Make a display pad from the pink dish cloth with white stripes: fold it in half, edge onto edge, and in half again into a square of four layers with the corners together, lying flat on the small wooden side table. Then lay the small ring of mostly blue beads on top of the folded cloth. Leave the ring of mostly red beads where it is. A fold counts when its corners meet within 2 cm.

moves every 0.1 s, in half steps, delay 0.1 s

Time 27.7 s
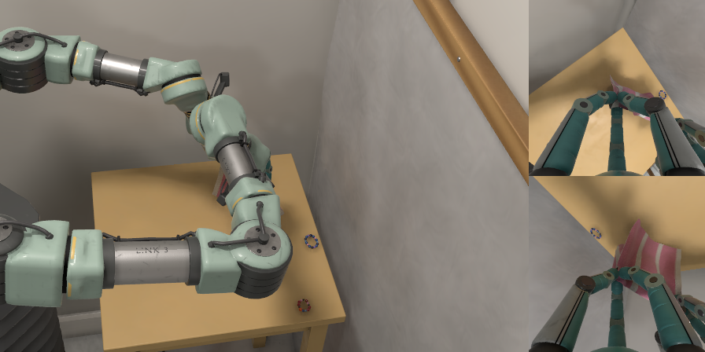C545 R519762505538588527442500581003t500495648i510506647m490506647e512715421 L502762530538589527591460504003t500509646i507496647m491495646e408704516

hold
hold
hold
hold
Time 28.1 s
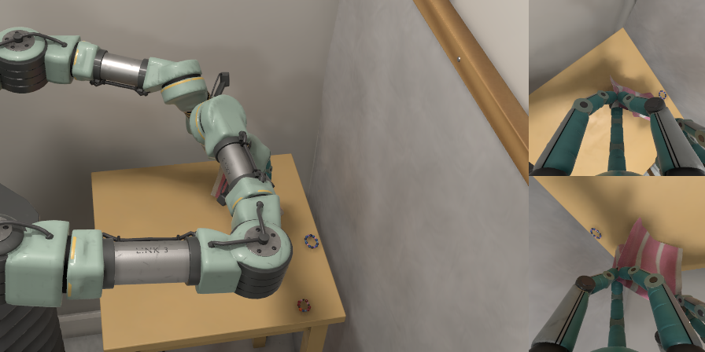C545 R519762505538588527442500581003t500495648i510506647m490506647e512715421 L502762530538589527591460504003t500509646i507496647m491495646e408704516

hold
hold
hold
R488512493497500505500 L487512491499502504500
R476528485494500510500 L475528481496502507500
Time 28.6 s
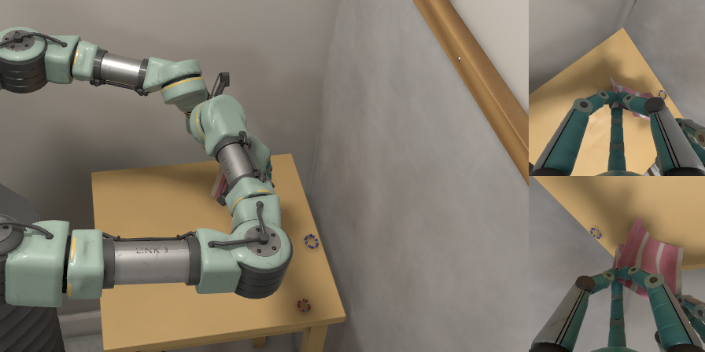C545 R519762505538588527442500581003t500495648i510506647m490506647e512715421 L502762530538589527591460504003t500509646i507496647m491495646e408704516

R458538471491500513500 L456540470493502512500
R443538462491500514500 L441538461491500513500
R431532453491500513500 L429532452491500513500
R426528448492500510500 L424526449492500510500e469512541
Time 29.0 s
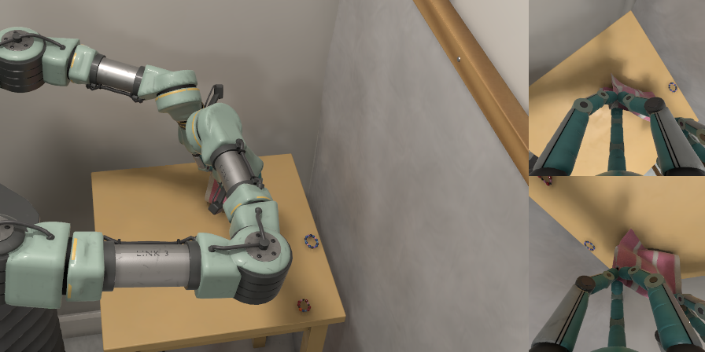C545 R513768501532592523442500581003t500495648i510506647m490506647e512718419 L496768526533592524594465505002t500509646i507496647m491495646e406706519

R423526447 L423526447
R425528446497500503500 L424528449497500505500
R426532450499500502500e499514486 L426532448
R429536452e497518488 L428536450
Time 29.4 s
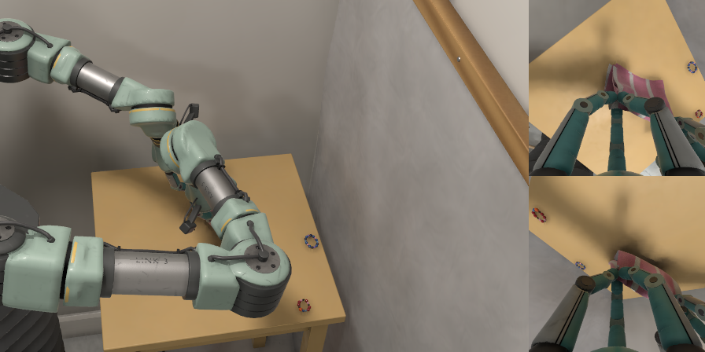C545 R500774491528594520442500581003t500495648i510506647m490506647e512721416 L482774516529594520595470506002t500509646i507496647m491495646e400707527

R430542451497500505500 L430542451497500505500
R433546453496500507500 L431548455496500507500
R435550454494500508500 L433550454494500508500
R436550456494500508500 L436550456494500508500
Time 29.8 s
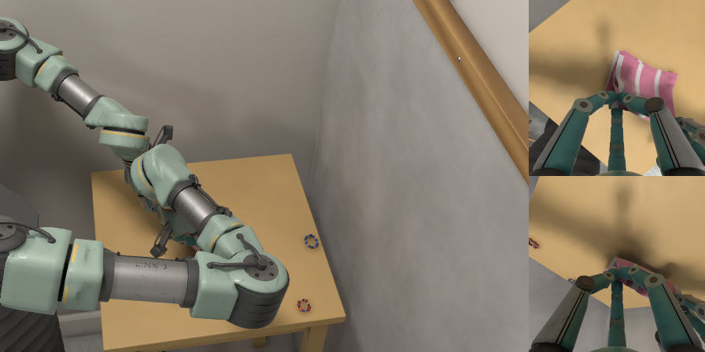C545 R488782483526595519442500581003t500495648i510506647m490506647e511725414 L470782507526595519596472506002t500509646i507496647m491495646e395710531

R433550454492500510500e492528500 L436550456492500510500
R436548456492500510500e495520503 L436548456492500510500
R443540462492500510500e495514505 L443542460492500510500
R454532470494500510500e495516503 L453534468494500510500
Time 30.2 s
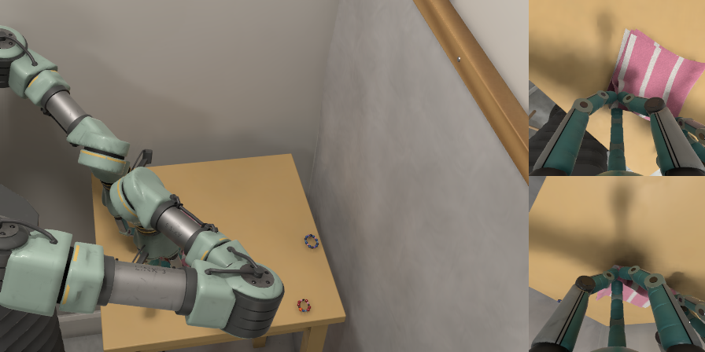C545 R476791474521597515442500581003t500495648i510506647m490506647e510730413 L458791499521597515597478507002t500509646i507496647m491495646e393716533

R471518480e496510501 L471518482
hold
hold
L498498499
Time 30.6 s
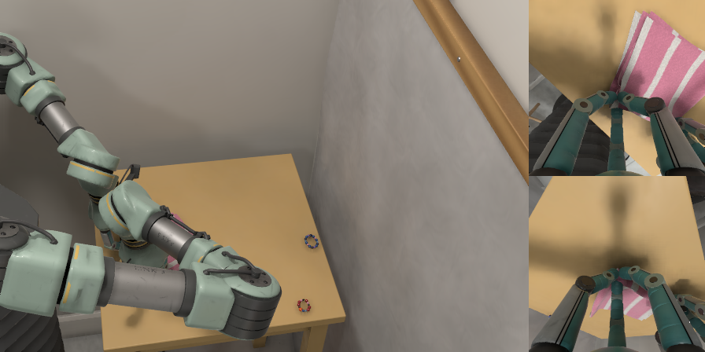C545 R470796470516598512442500581003t500495648i510506647m490506647e509732414 L452796495517598513598482508003t500509646i507496647m491495646e392719533

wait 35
Rt500518489
Rt500508493i488492491m512492491 Lt500493495i487507491m509505493
Rt500490497i503501497m497501497 Lt500508499i504497497m495497499
Rt500480499i514507500m486508500 Lt500518500i516490499m485491501
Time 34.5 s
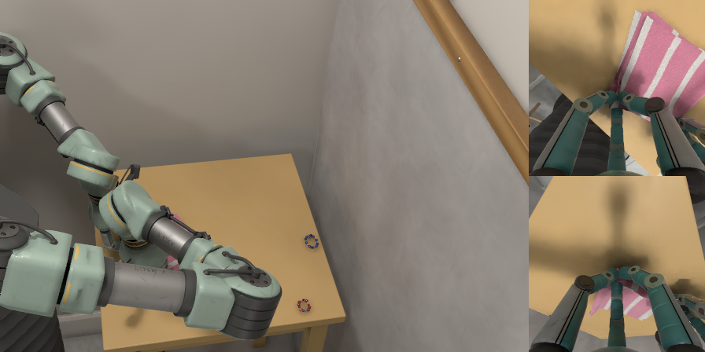C545 R470796470516598512442500581003t500494647i510506646m490505646e509732414 L452796495517598513598482508003t500510646i508496647m491495645e392719533

Rt500477500i516510501m483510501 Lt500520501i518489500m483490502
Rm486509502 Lt500514501
Rt500493500i506504500m494504500 Lt500505501i507496501m494496501
Rt500499500 Lm498499500
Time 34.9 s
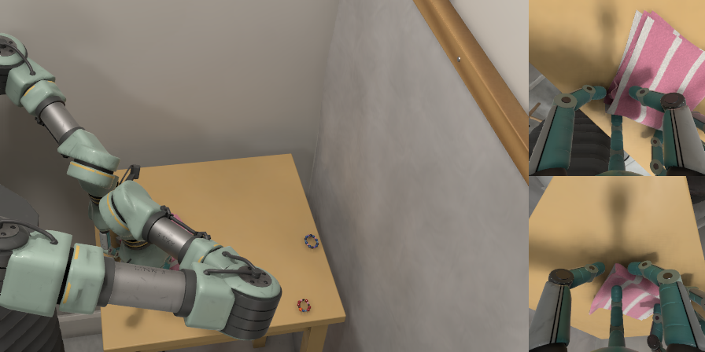C545 R470796470516598512442500581041t500471646i525514647m476514647e509732414 L452796495517598513598482508041t500529646i524486646m476486647e392720533

Lt500499500
hold
R500496498 L496496501
R505486486 L486486512
R512470474 L479470522498500500500
R514444472 L476442528494498510500
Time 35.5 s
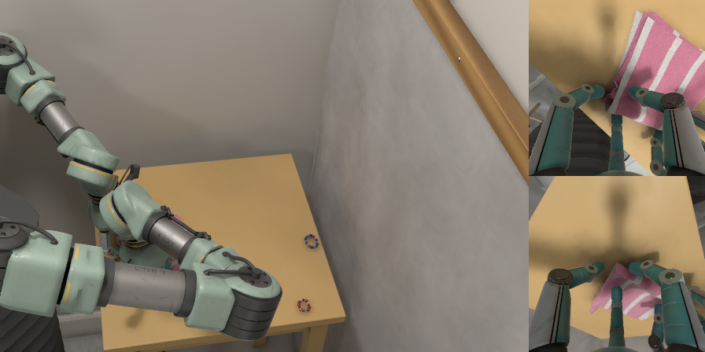C545 R471795470516598512442500581042t500471647i525515646m475514646e510732413 L452796496517598513598482508042t500529647i525485647m475486647e392719533

R518428481 L484422527488498519500
R545436506498498500500 L499414529487498522500
R575458527495496503500 L511424536490500517500
R600480546493496506500 L520436547494500510500
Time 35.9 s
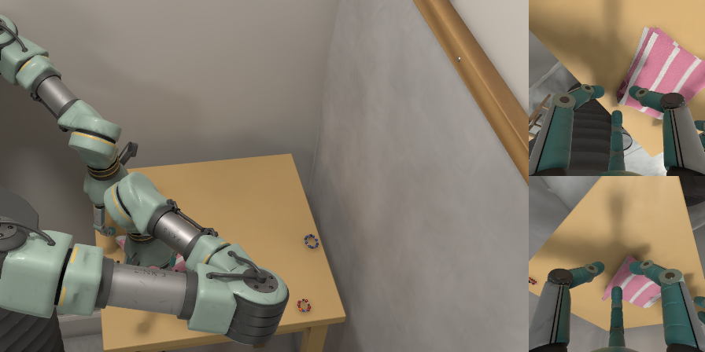C545 R475785466516598512442500581042t500471647i525515646m475514646e512725407 L449784500508599507599491510042t500529647i525485647m475486647e389710537

R608488554496496507500 L524442550
R610494555496496507500 L525446552496500501500
R610496555495496505500 L524446550496500501500
R608496556495496505500e502486534 L522446550
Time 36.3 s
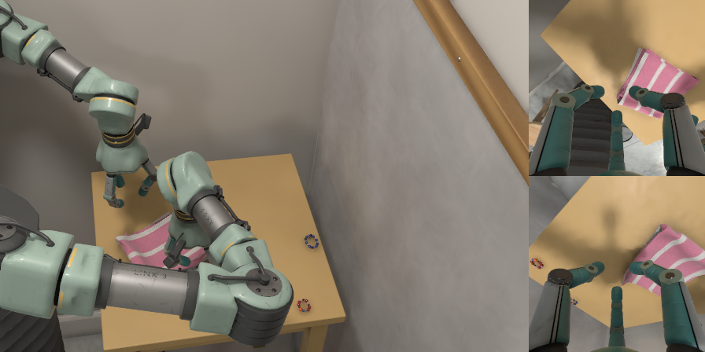C545 R494783475511599509440500580042t500471647i525515646m475514646e513721405 L453773509504600504599496510042t500529647i525485647m475486647e389702537

R608496556495496505500 L522448550499500502500
R610494555495496505500 L524448550499500502500
R610496554495494505500 L524448550
R610496554495494505500 L524446550498500500500
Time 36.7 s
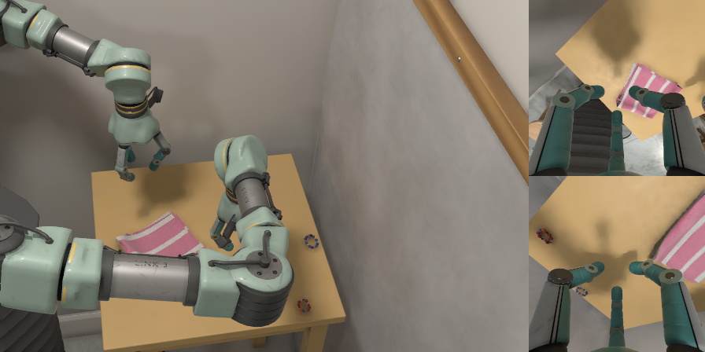C545 R514783486507600505437500578042t500471647i525515646m475514646e513718412 L458764518502600502600498510042t500529647i525485647m475486647e389696537

R608496554495496505500 L522448548498500500500
R599496550497496503500 L521452544499500502500
R589496544497496503500 L518456539499500502500
R577496537496496501500 L514462534
